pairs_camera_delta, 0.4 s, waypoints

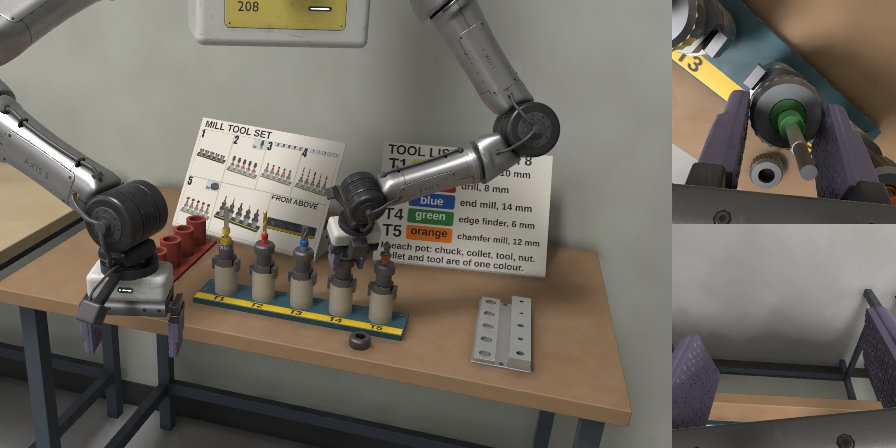R -260 150 906, -6 93 37, -100 -4 -4, 94. L 20 71 1410, -17 69 70, 96 -6 29, 43. Base. Camera 736, 6 -92 -38

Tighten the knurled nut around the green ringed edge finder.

R: position x=+0 y=+0 z=-1 rotation rx=-0.1 ry=+0.0 rz=+0.0 | L: position x=-6 y=+0 z=+1 rotation rx=-2.4 ry=+29.9 rz=+12.6 grip=-10 | base forward=+0 left=+0 turn_left=+0.0
